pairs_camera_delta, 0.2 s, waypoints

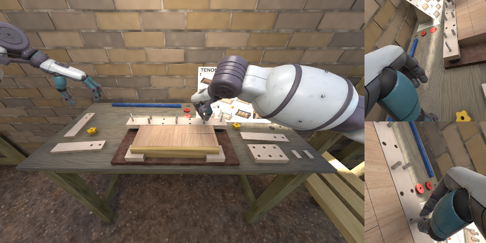R 102 -25 556, 28 62 74, -57 -52 64, 0, tips 22 46 152, 24 70 155, 9 56 79. L -444 -101 551, 0 80 60, -90 26 -35, 68, tips 21 -14 153, 29 -102 155, 6 -102 155. Camera 425, 0 -80 -60

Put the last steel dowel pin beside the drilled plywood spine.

R: position x=+0 y=+0 z=+1 grip=+1 thumb thumb_x=+1 thumb_y=+14 thumb_z=-5 index index_x=+3 index_y=-17 index_z=-6 middle middle_x=+0 middle_y=-1 middle_z=+0 | L: position x=+0 y=+0 z=+0 grip=+1 thumb thumb_x=+0 thumb_y=+1 thumb_z=+0 middle middle_x=+0 middle_y=+0 middle_z=+0
